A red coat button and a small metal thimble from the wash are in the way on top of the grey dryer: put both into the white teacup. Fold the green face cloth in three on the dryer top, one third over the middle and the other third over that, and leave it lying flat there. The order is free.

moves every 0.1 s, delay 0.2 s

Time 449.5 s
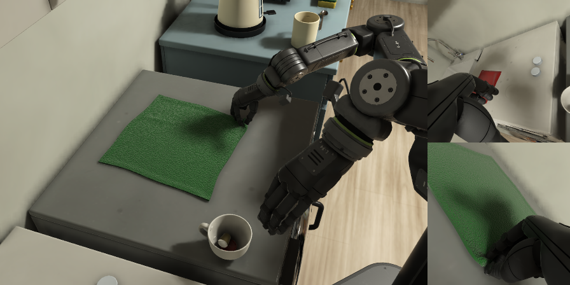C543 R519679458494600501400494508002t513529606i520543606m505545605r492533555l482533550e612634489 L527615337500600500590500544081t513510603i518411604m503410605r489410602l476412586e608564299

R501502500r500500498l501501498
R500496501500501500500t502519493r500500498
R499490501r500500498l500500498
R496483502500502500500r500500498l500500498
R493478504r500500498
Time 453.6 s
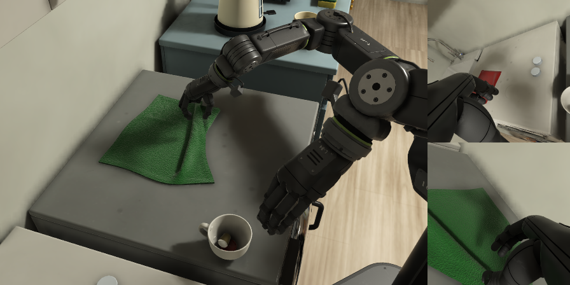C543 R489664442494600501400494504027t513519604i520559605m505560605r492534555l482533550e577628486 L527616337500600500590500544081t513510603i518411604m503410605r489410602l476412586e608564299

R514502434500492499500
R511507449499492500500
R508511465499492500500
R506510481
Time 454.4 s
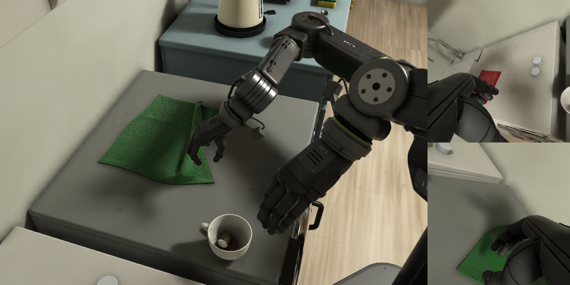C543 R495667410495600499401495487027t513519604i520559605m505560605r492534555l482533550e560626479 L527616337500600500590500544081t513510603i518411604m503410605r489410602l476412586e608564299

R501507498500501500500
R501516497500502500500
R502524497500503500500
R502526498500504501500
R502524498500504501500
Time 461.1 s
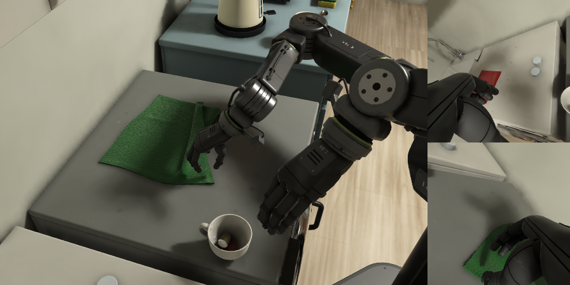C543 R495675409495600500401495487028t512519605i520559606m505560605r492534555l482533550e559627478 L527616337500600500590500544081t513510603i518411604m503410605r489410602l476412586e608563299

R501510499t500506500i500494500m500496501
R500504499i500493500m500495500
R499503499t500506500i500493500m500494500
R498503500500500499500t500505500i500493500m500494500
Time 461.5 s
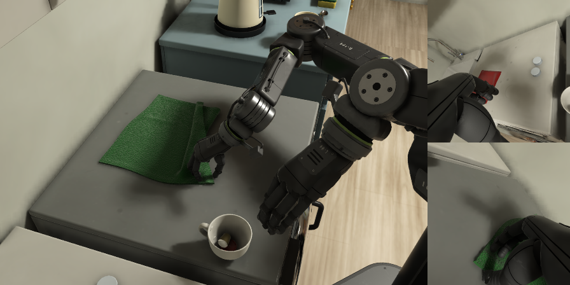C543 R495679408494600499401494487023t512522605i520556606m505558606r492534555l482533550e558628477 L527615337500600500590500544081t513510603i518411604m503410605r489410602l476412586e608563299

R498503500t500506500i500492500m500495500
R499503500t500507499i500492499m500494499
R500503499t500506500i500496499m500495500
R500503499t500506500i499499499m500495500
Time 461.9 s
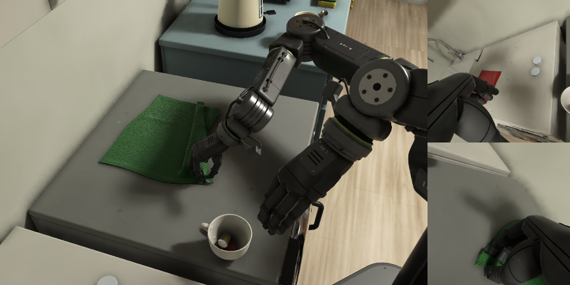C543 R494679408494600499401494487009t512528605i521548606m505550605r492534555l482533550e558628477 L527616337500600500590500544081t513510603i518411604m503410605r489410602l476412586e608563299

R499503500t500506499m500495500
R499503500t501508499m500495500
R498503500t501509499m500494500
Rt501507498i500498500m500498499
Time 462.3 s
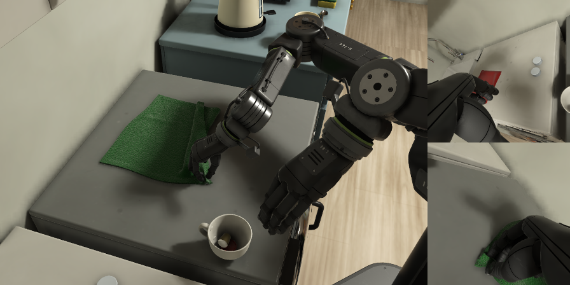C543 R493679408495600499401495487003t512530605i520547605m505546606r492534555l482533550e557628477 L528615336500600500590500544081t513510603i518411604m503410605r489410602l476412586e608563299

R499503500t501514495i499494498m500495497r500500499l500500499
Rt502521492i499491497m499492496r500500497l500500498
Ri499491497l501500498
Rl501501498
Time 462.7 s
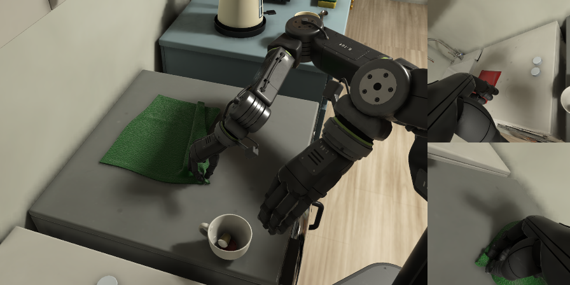C543 R492679408495600499401495487001t512531605i519545605m505545605r492534555l482533549e557628476 L527616337500600500590500544081t513510603i518411604m503410605r489410602l476412586e608564299

Rm500492496r500500498l501501498
R501502500r500500498
R500497500500501500500r500500498l500500498
R499490500500503500500r500500498l500500498
R495483499500504500500r500500498
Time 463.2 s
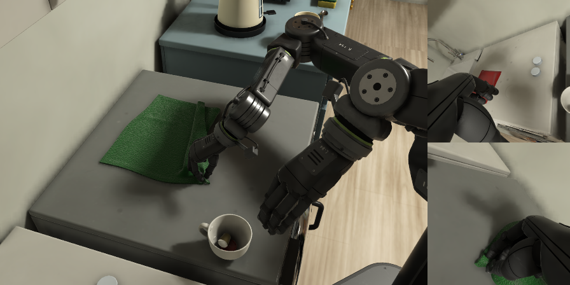C543 R492679408495600499401495487000t512532605i521544605m505544605r492534551l483534546e557628476 L527616337500600500590500544081t513510603i518411604m503410605r489410602l476412586e608563299

R491478498500505500500r500501498l500500498
R486476497500505500500
R480477497500505500500l500501499e486493489 Le500500500
R474479497500505500500r499501499l500501499
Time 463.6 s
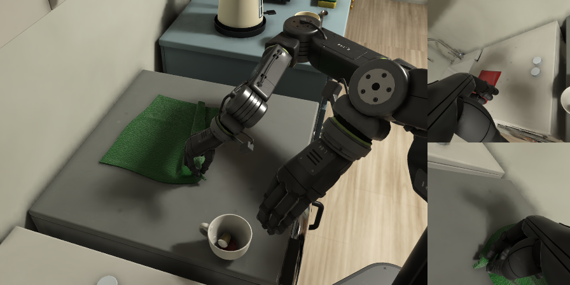C543 R490674408495600499400495492000t512532605i521544605m505544605r492534549l482534544e555627475 L527616337500600500590500544081t513510603i518411604m503410605r489410602l476412586e608563299

R469481499500506501500
R465486500501506501500
R463491502501507501500r500501499
R463497504500507501500
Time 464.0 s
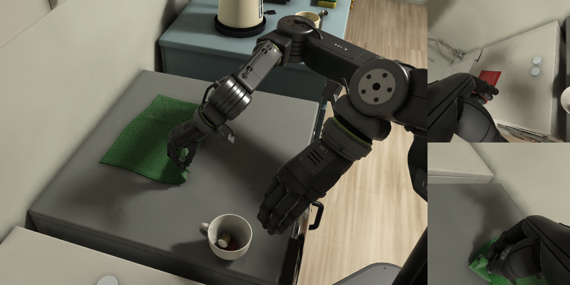C543 R480667407495600500400495499000t512532605i521544605m505544605r491535548l482535543e550625471 L527616337500600500590500544081t513510603i518411604m503410605r489410602l476412586e608563299

R465504506500507501500
R469512508500507501500
R473518508500507501500
R480525507500507501500
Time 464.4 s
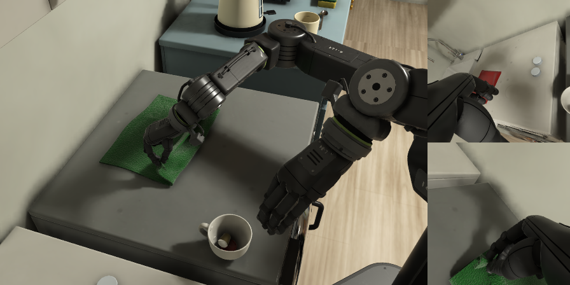C543 R465667409496600500400496508000t512532605i521543605m505544605r492536547l482535543e542625464 L527616337500600500590500544081t513510603i518411604m503410605r489410602l476412586e608563299

R487528505501507501500
R494521503
Re497500497
hold
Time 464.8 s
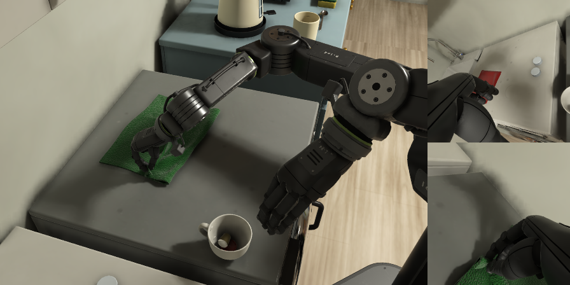C543 R459675411496600501401496516000t512532605i521543605m505544605r492536547l482535543e540626460 L527616337500600500590500544081t513510603i518411604m503410605r489410602l476412586e608563299

hold
hold
R500500500i498494498
R499499501t502512496i498499499m500497498r500500501l500500501
R498499501t501499498i500507500m500507499r500499505l501499504
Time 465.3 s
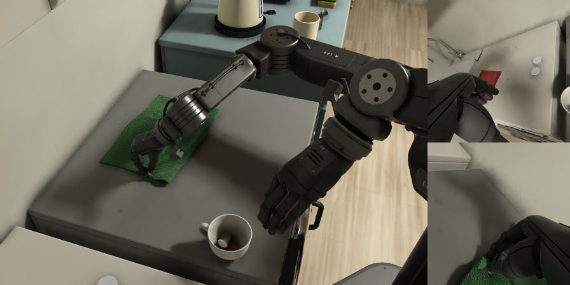C543 R459677412495600501402495517000t512532605i521543605m505544605r492536547l482535543e539626460 L527616337500600500590500544081t513510603i518411604m503410605r489410602l476412586e608563299

R498499501t501490499i500513500m500513500l500499505
R498499501t501487499i500513500m500513500r500498507l501498506
R498499501t500487500r500499504
R498499501t500490500m500503500
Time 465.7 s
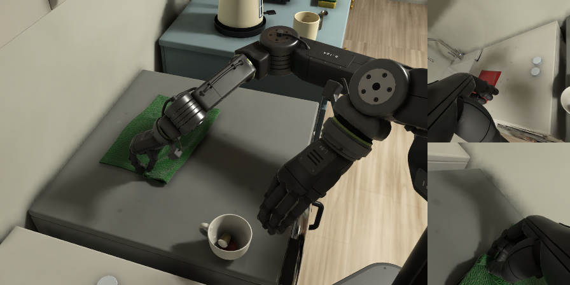C543 R458677412495600501402495517011t513529604i520552605m505553605r492535551l482534547e539626459 L527616337500600500590500544081t513510603i518411604m503410605r489410602l476412586e608563299

R497499501t500497500i500501500r500500501l500500501
R495498502t500501500
R492498504i500499500
R489498506
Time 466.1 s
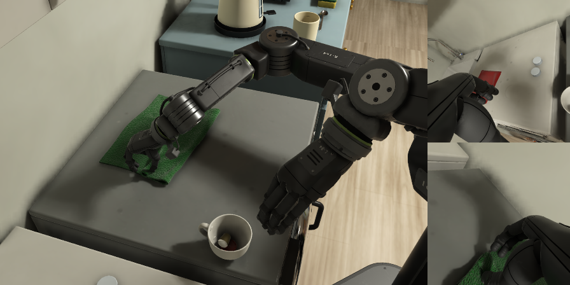C543 R456677413495600501401495516027t513518604i520558605m505558605r492534555l482533550e539626459 L527616337500600500590500544081t513510603i518411604m503410605r489410602l476412586e608563299

R486498507
R484498507
R484497507t500499500i500502500m500501500
R486490507
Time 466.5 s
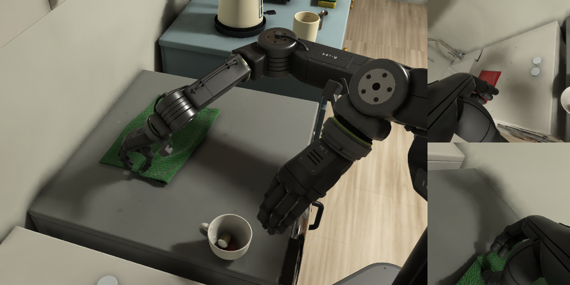C543 R453677415495600501401495516025t513520604i520558605m505558605r492534555l482533550e538626457 L527616337500600500590500544081t513510603i518411604m503410605r489410602l476412586e608563299

R487481506500499500500
R484470507499498499500m500501500
R479465509500497499500
R469472512500496498500
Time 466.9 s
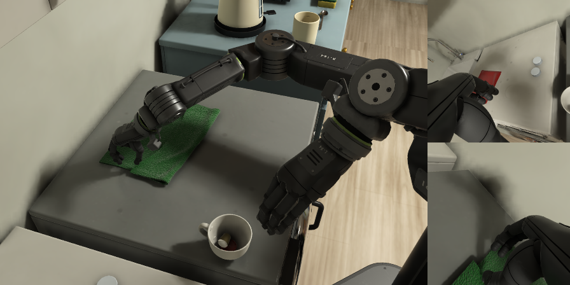C543 R447674417496600501401496516027t513519604i520559605m505559605r492534555l482533550e536626455 L527616337500600500590500544081t513510603i518411604m503410605r489410602l476412586e608563299

R463484513500496498500
R468500511500496498500
R478510508500496499500
R490510505
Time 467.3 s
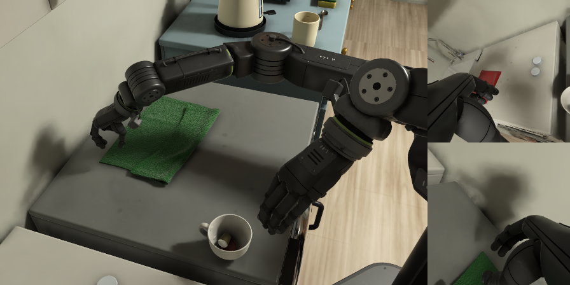C543 R437664421499600500401499512027t513519604i520559605m505560605r492534555l482533550e531623446 L527615337500600500590500544081t513510603i518411604m503410605r489410602l476412586e608563299

hold
R501501500
hold
hold
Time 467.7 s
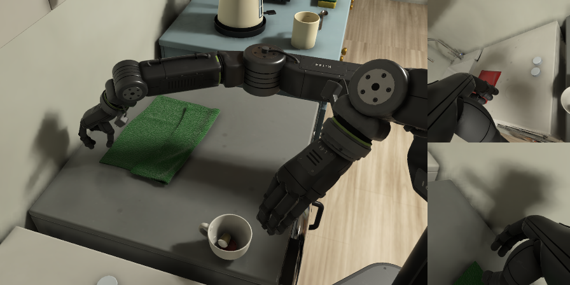C543 R431667424500600500400500508027t513519604i520559605m505560605r492534555l482533550e528625438 L527616337500600500590500544081t513510603i518411604m503410605r489410602l476412586e608563299

hold
hold
R504506501
R506515502
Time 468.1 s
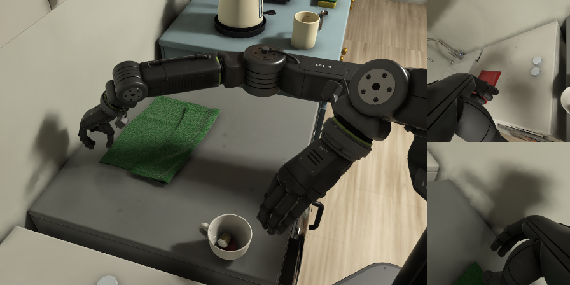C543 R430668424500600500400500508027t513519604i520559605m505560605r492534555l482533550e528625438 L527616337500600500590500544081t513510603i518411604m503410605r489410602l476412586e608563299

R506523503
R505527503
R504524502
R503518500t500502500i500498500m500498500
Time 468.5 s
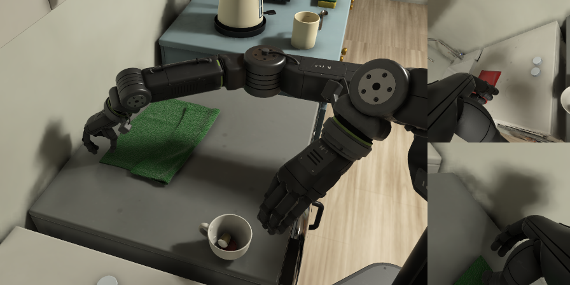C543 R432674424500600500400500508027t513519604i520559605m505560605r492534555l482533550e528627440 L527616337500600500590500544081t513510603i518411604m503410605r489410602l476412586e608563299

R503510499t500504500i500495500m500495500
R504504499e499499500
Ri500495500m500495500
R504502500t501503500i500495500m500495500
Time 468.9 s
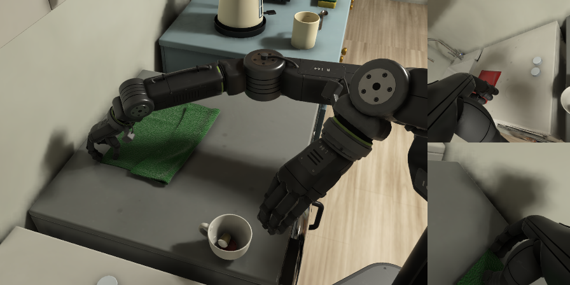C543 R432679425500600500400500508023t512521604i520557605m505557605r492534555l482533550e529630440 L527615337500600500590500544081t513510603i518411604m503410605r489410602l476412586e608563299

Rt501503500i500495500m500495500
R504502500i500495500m500495500
R504502500t501503501i500495500m500495500
R504502500i500495500m500495500
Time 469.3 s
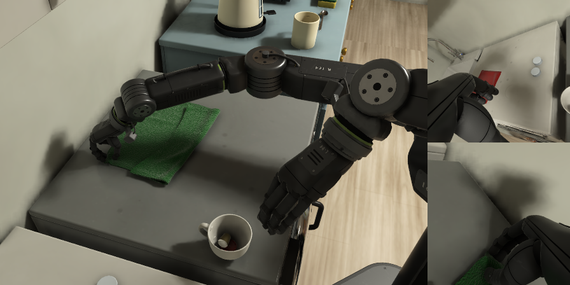C543 R433679424500600500400500508014t512524604i520551605m505551605r492534555l482533550e529629442 L527615337500600500590500544081t513510603i518411604m503410605r489410602l476412586e608564299

R504502500t500502501i500495500m500495500
Rt500504500i500494500m500495500
R504502500t500504500i500494499m500494499
R504503500t500505500i499493498m500494499
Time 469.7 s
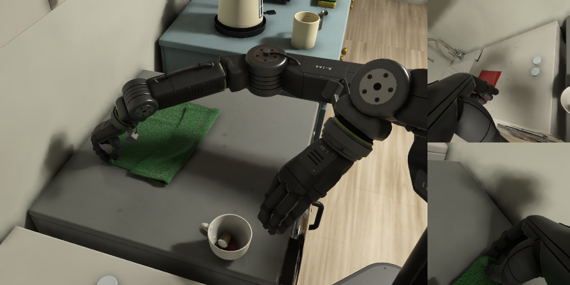C543 R434679424500600500400500508004t512528604i521545606m506545606r492534555l482533550e530629443 L527615337500600500590500544081t513510603i518411604m503410605r489410602l476412586e608564299

Rt500505500m500493499
Rt501504499i498496499m499496498
Rt501511496i497493497m498493496r500500499l500500499
R502503500t501517494i496489496m498490494r500500497l500500498
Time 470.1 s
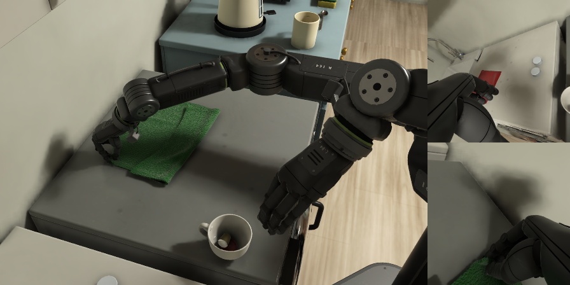C543 R435679424500600500400500508001t513529605i521543606m506544607r492534555l482533550e530629444 L527615337500600500590500544081t513510603i518411604m503410605r489410602l476412586e608564299

Rt502518494m499489495l501500498
R502502500l501500498
R503497500r500500498l501500498
R504490499500501502500r500500498
R507483497501501503500r500500498l500500498
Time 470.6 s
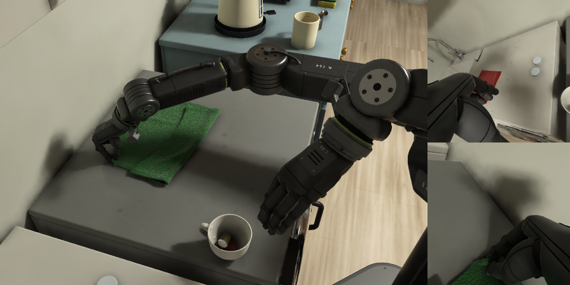C543 R435679424500600500400500508000t513530605i521542606m506543606r492534553l483533548e530629444 L527616337500600500590500544081t513510603i518411604m503410605r489410602l476412586e608564299

R511477495501501504500r500500498l500500498
R516474493500501504500r500500498
R521475491500502505500r500500498l500500498
R525477488500502505500r500501498l500501498
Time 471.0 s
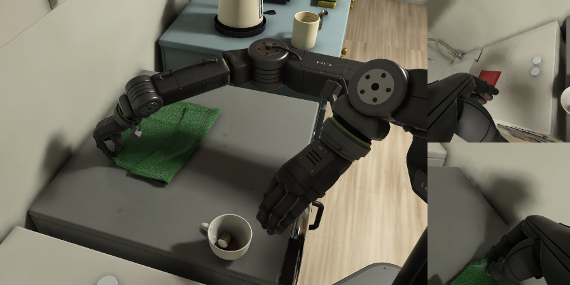C543 R436675424497600501400497509000t513529605i521542605m507543607r492533550l482533546e532627448 L527616337500600500590500544081t513510603i518411604m503410605r489410602l476412586e608564299

R529479486501502505500
R533484483501501504500
R536488482500501505500r500501499l500501499
R537495482500502505500
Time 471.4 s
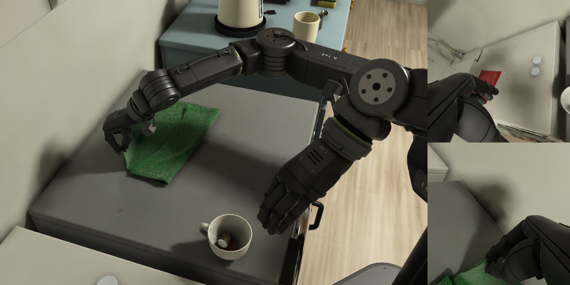C543 R444667420491600501401490512000t513529605i521542605m507543607r492534548l482534543e537625456 L527616337500600500590500544081t513510603i518411604m503410605r489410602l476412586e608564299

R537502482500502505500
R534510483501502505500r499501500
R530517485501502505500
R523524489501502505500e503505505
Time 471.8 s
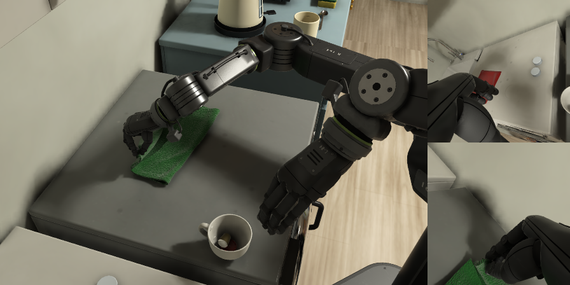C543 R456664414484599502402484514000t513529605i521542606m507543607r492535547l482535543e542625462 L527615337500600500590500544081t513510603i518411604m503410605r489410602l476412586e608564299

R516527492500502504500e501505501
R510520496500501503500e500503500
hold
hold
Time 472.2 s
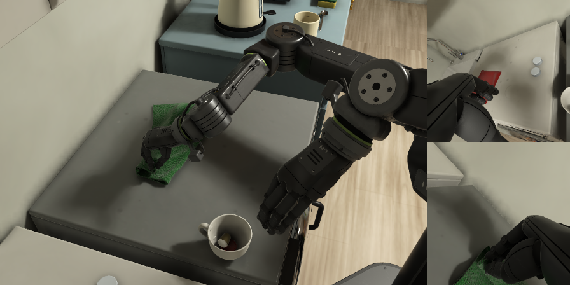C543 R464672410477597504404477516000t513530605i521542606m507543607r491536547l482535543e543627464 L527615337500600500590500544081t513510603i518411604m503410605r489410602l476412586e608563299

hold
R502499499
R503499498t501512496i498496498m498496496r500500501l500500501
R504499498t500500498i500507500m499506498r500499503l500499503
R505499498t500492500i500514501m499514499r500499505l501498506
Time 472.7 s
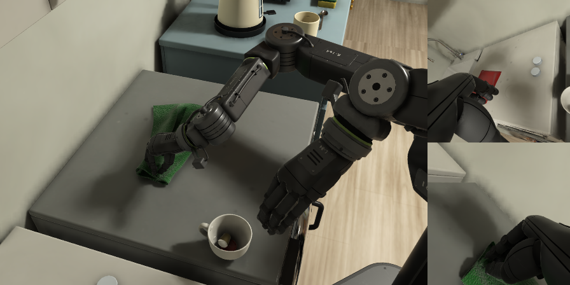C543 R465675409476597504404476516000t513530605i521542606m507543607r491536547l482535543e543627465 L527616337500600500590500544081t513510603i518411604m503410605r489410602l476412586e608563299

R505499498t500491500i500515499m499514499l500499504
R505499498t500491501i499513499
R504499498t500496500i499505499m500504500r500500502l500500501
R505497498t500499500i500501500m500499500l500500501
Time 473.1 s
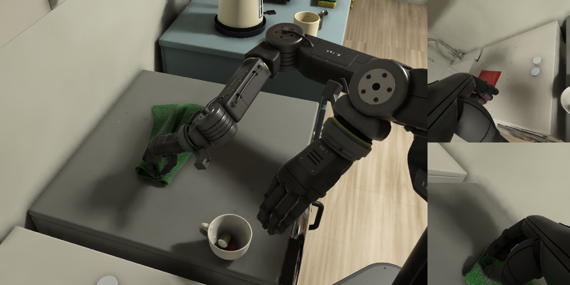C543 R466675408476597504404476516016t512524605i520553606m506555605r491535552l482533547e544627465 L527616337500600500590500544081t513510603i518411604m503410605r489410602l476412586e608563299

R506488498t500498499i500501500m500501500r500500502
R507477501t500498500l501500501
R505471516500497498500
R502472535500495496500r500500501l501500501
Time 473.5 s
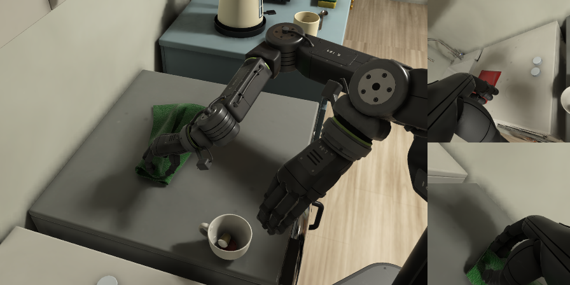C543 R468674408476597504404476516025t512521605i520558605m505558605r491535554l481533548e544627465 L527616337500600500590500544081t513510603i518411604m503410605r489410602l476412586e608563299

R496480554500493494500
R491490567500492493500r500499501
R488496574500492493500
R487498576500492494500
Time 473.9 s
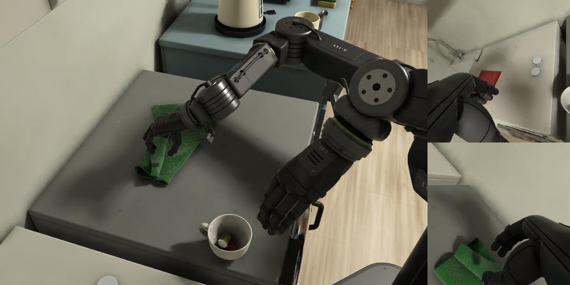C543 R468665418480598503403480511028t512519605i520560605m505559605r491535555l482533549e551626472 L527616337500600500590500544081t513510603i518411604m503410605r489410602l476412586e608563299

R487498577500493494500
R488498576500492494500
R489499572500492494500
R490501563501492494500
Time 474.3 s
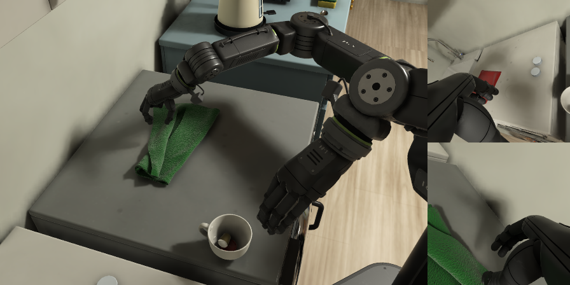C543 R464664445489599501401489501028t512519605i520560605m505559605r491534556l482533550e560626478 L527616337500600500590500544081t513510603i518411604m503410605r489410602l476412586e608563299

R492506548501492495500
R495511532501493495500
R498509517501495497500
hold
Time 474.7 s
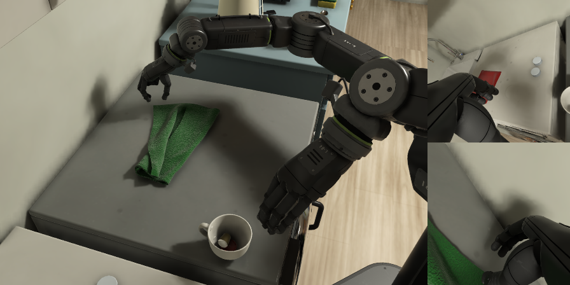C543 R460665468497600500400497492028t512519605i520560605m505559605r491534556l482533550e559626478 L527616337500600500590500544081t513510603i518411604m503410605r489410602l476412586e608563299

hold
R502499500
R502499500500500500500
hold
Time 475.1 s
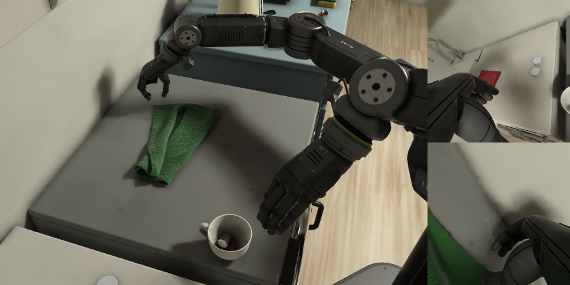C543 R460667472500600500401500487028t512519605i520560605m505559605r491534556l482533550e557626477 L527616337500600500590500544081t513510603i518411604m503410605r489410602l476412586e608563299

hold
R501507500
R501516500
R501524500
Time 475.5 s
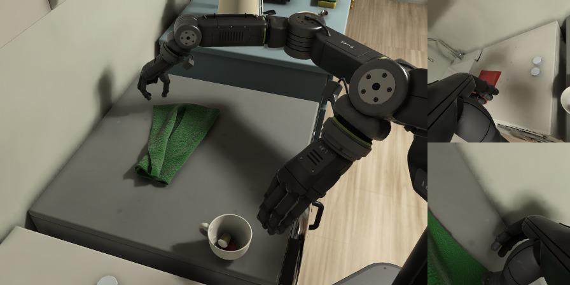C543 R460668473500600500401500487028t512519605i520560605m505559605r491534556l482533550e557626477 L527616337500600500590500544081t513510603i518411604m503410605r489410602l476412586e608563299

R501527500
R501524500
R502518500t500504500i500498500m500498500
R502510500t500506500i500496500m500495500
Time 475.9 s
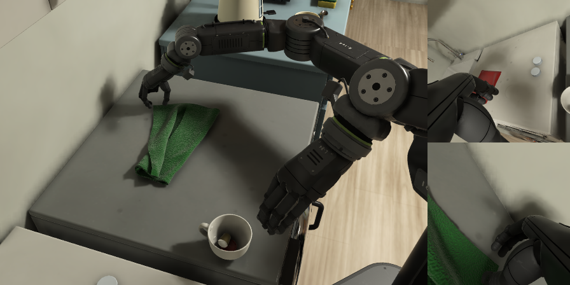C543 R459676473500600500401500487028t512519605i520560605m505559605r491534556l482533550e557627477 L527616337500600500590500544081t513510603i518411604m503410605r489410602l476412586e608563299

R503503500500500500500i500496500
R503503500t501506500i500496500m500495500
R502503500t501506500i500496500m500495500
R503503500t501506499i500496500m500495500
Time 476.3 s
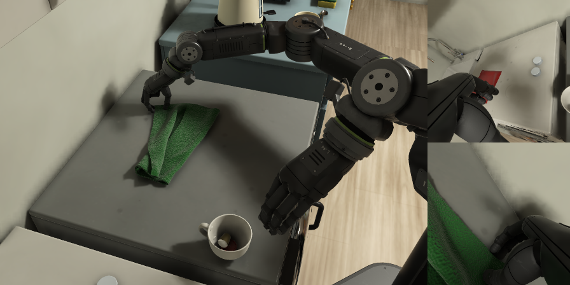C543 R460679473500600500401500487021t512522605i520556605m505555605r491534556l482533550e557628476 L528615336500600500590500544081t513510603i518411604m503410605r489410602l476412586e608563299

R503503500t501502499i500496500m500495500
R503503500i500495500m500495500
R503503500i500495500m500495500
R503502500t501499500i500495500m500495500
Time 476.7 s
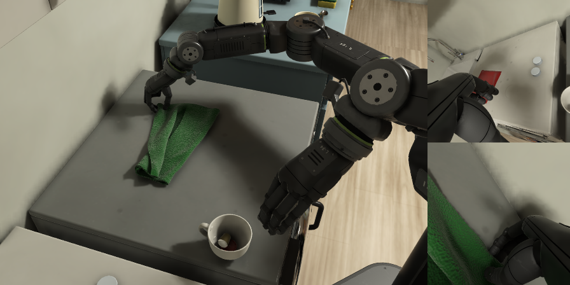C543 R461679473500600500401500487012t512525604i520551605m505549605r491534556l482533550e558628477 L527616337500600500590500544081t513510603i518411604m503410605r489410602l476412586e608563299

R504502500t501498501i500495500m500495500
R504502500i500495500m500494500
R505502500i500494500m500494499
Ri500494499m500493499
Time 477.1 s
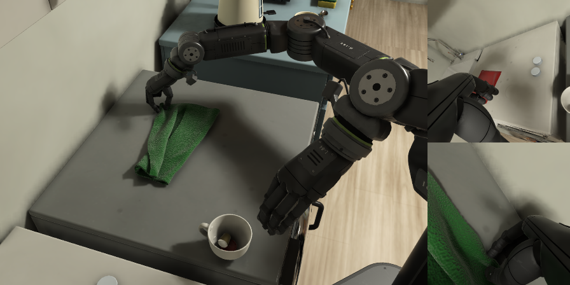C543 R461679473500600500401500487008t512525604i520546606m505546606r491534556l482533550e558628477 L527616336500600500590500544081t513510603i518411604m503410605r489410602l476412586e608563299

Ri500494498
Rt501506499i499496499m499495498
Rt502513497i498495498m499493496r500500498l500500498
Rt502518495i497493497m499491495
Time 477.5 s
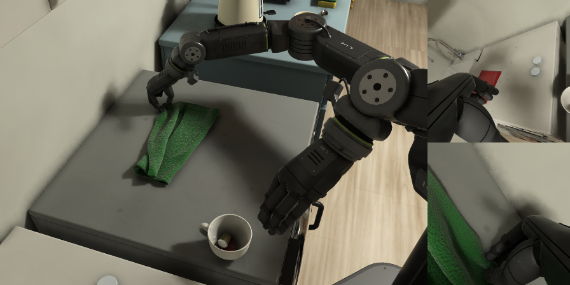C543 R462679473500600500401500487005t512523605i521541605m506541607r491534556l482533550e559627478 L527616336500600500590500544081t513510603i518411604m503410605r489410602l476412586e608563299

R502502501r500500497
R502497501500501501500t502517495l501500498
R503490501500503502500t502517495i497493497r500500498
R507482501500504503500m497491495r500500498l501500498
